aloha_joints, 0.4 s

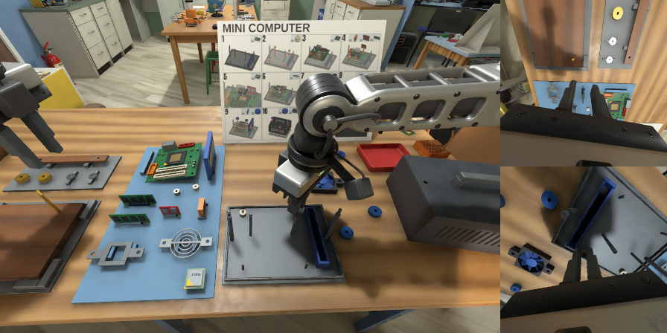R joints 96 41 -98 123 -88 84 -139, 349 -120 32, 0 0 -100, -66 75 0, 12. L joints 123 62 -110 106 -73 94 117, 411 299 146, 0 0 -100, 97 -25 0, 28. Torso joints 379. Base. Head -6 45. Camera 121 -8 370, 71 -7 -70, -10 -100 0
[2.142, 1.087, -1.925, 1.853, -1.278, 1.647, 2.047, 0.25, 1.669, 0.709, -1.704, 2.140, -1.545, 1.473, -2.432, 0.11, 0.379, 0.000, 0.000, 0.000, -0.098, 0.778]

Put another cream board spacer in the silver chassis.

[2.136, 1.081, -1.923, 1.856, -1.279, 1.642, 2.034, 0.25, 1.661, 0.706, -1.709, 2.138, -1.555, 1.468, -2.431, 0.00, 0.379, 0.000, 0.000, 0.000, -0.098, 0.778]
